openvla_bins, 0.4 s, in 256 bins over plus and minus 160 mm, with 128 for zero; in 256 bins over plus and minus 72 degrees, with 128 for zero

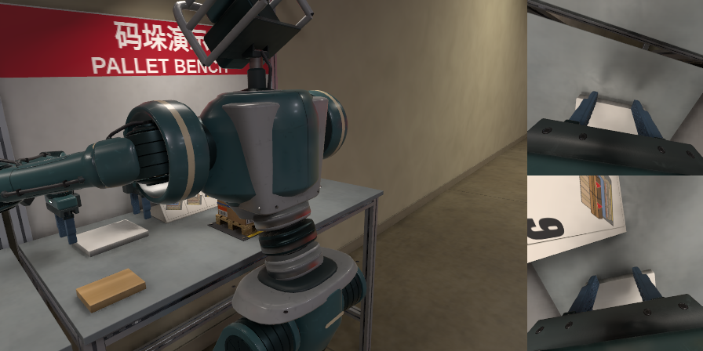R -395 120 1122, 4 97 25, 73 15 -67, 60. L -546 168 964, 4 97 25, -73 -15 66, 60. Base. Camera 444, -4 -97 -26

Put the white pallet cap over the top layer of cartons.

129 137 131 128 128 128 139 128 138 131 128 128 128 139 128 128 128
